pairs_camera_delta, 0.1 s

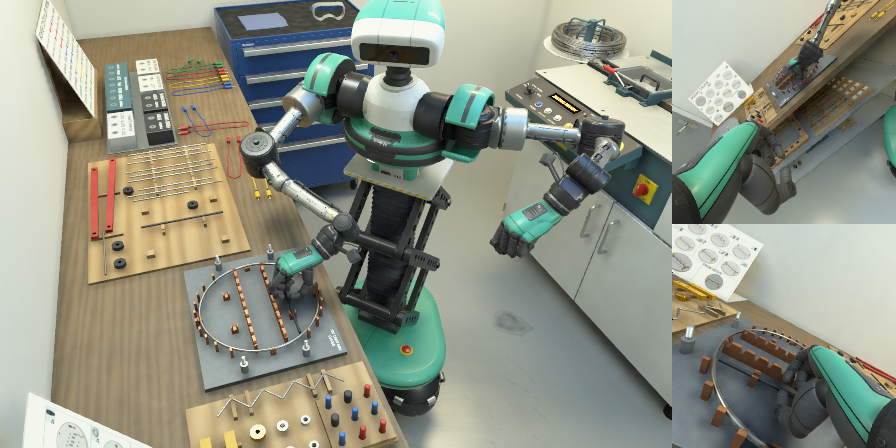R -117 178 1280, -28 91 32, -88 -12 -46, 4, tips 18 33 106, 18 61 108, 7 44 74, -10 41 65, -22 39 59. L 370 62 1162, -2 78 62, 97 -13 20, 5, tips 18 -32 106, 18 -61 108, 6 -44 74, -10 -41 66, -22 -39 59. Base. Camera 965, 1 -78 -63

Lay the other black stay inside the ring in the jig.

R: position x=-1 y=-13 z=-10 rotation rx=+0.0 ry=-0.4 rz=-0.3 grip=-1 thumb thumb_x=+0 thumb_y=-1 thumb_z=+0 index index_x=+0 index_y=-1 index_z=+0 middle middle_x=+0 middle_y=+0 middle_z=+0 ring ring_x=+0 ring_y=-1 ring_z=+1 little little_x=+0 little_y=+0 little_z=+1 | L: grip=+1 thumb thumb_x=+0 thumb_y=+1 thumb_z=+0 index index_x=+0 index_y=+1 index_z=+0 middle middle_x=+0 middle_y=+0 middle_z=+0 ring ring_x=+0 ring_y=+0 ring_z=+0 little little_x=+0 little_y=+0 little_z=-1 | base forward=+0 left=+0 turn_left=+0.0
